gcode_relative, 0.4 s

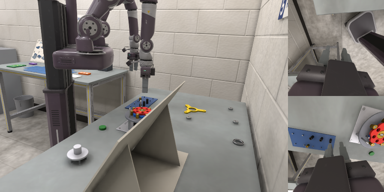R 322 -162 128, 1 0 -100, -14 -99 0, 24. L 288 325 145, -1 0 -100, -70 -71 1, 40. Base. Camera 202 -1127 409, 11 94 -31, 99 -10 4

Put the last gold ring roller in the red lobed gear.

T1 G91 G1 X5.5 Y94.1 Z-38.0 A0.0 B0.2 C-2.3 S23.9
T2 G91 G1 X-0.4 Y0.5 Z0.0
